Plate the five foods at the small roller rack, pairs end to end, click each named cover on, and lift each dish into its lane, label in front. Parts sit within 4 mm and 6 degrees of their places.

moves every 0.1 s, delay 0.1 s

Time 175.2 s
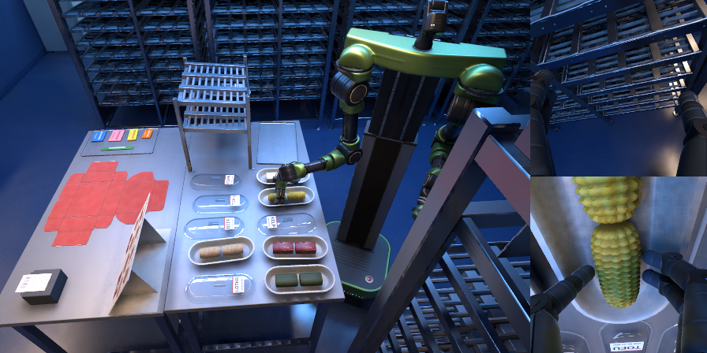C544 R516814538485599496510498401050t500466645i512534647m488533647e604757561 L667772439516551415406534503126t500575645i512426647m488426647e715739562

Rt500512500i500488500m500488500
Rt500512500i500488500
Rt500502499i500499499m500498499
Rt500504498i500498498m500497498
Rt500508497i500495497m500494497
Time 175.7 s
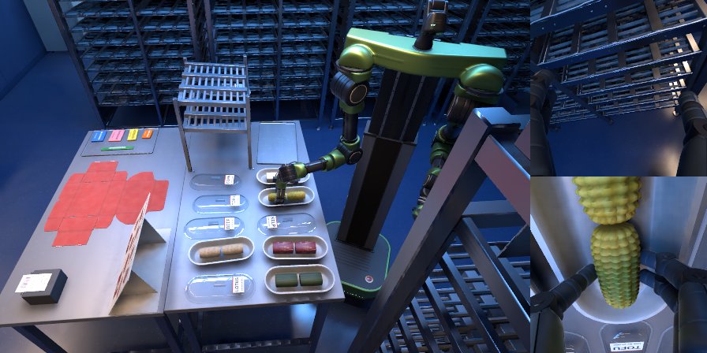C544 R517814538485599496510498401042t500470646i512529647m488528647e604757561 L667772439516551415406534503126t500575645i512426647m488426647e715739562

Rt500508498
R500498500t500508498i500493499m500492498
R499497500
R498497500m500493499
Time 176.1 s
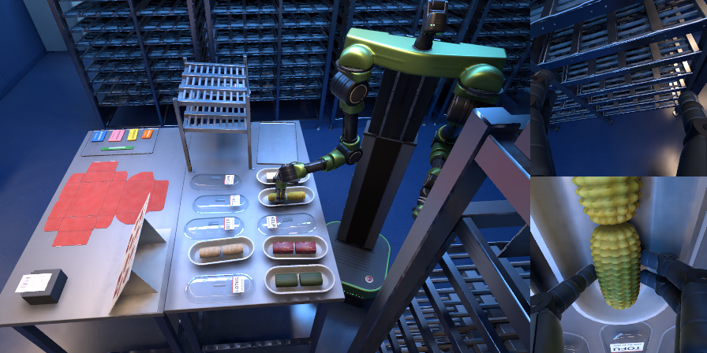C544 R516814538486599496510498401040t500471645i512528646m488528646e604757561 L667772439516551415406534503126t500575645i512426647m488426647e715739562

R498498500t500508498
R498500500
R499502500
hold
